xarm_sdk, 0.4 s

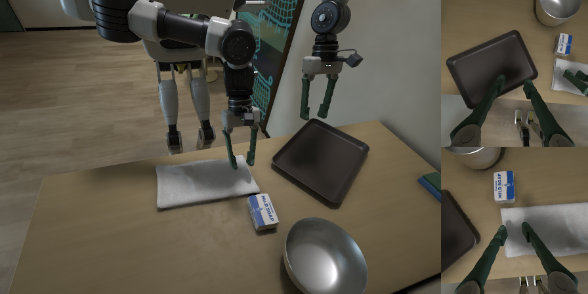R 689 59 934, 44 1 -90, 2 -100 0, 36. L 641 296 1043, 37 -2 -93, -5 -100 0, 45. Camera 1045 -147 1429, -64 24 -73, 28 96 7
right.set_servo_cartesian([689.4, 59.4, 934.3, -180.0, -26.1, 1.0])
right.set_gripper_position(245)
left.set_servo_cartesian([641.3, 296.0, 1042.5, 179.7, -22.0, -2.8])
left.set_gripper_position(307)

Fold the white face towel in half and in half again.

right.set_servo_cartesian([689.4, 60.9, 928.3, -180.0, -26.2, 0.9])
left.set_servo_cartesian([641.3, 296.0, 1042.5, 179.6, -21.8, -2.7])
